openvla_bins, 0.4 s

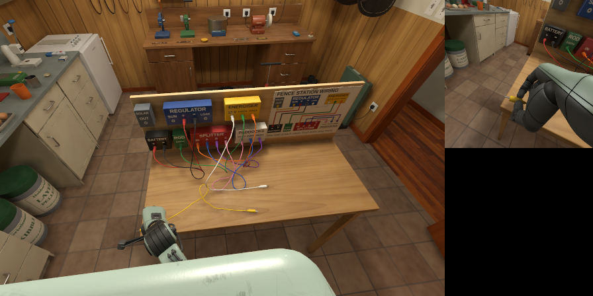R -295 316 773, -36 67 65, -18 -73 66, 0, tips 23 42 128, 25 67 131, 8 54 78, -14 51 70. Base. Head 83 48. Camera 847, 0 -67 -74

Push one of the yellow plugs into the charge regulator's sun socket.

128 128 128 128 128 128 0 128 128 128 128 128 128 128 128 128 128 128 128 89 128 128 128 128
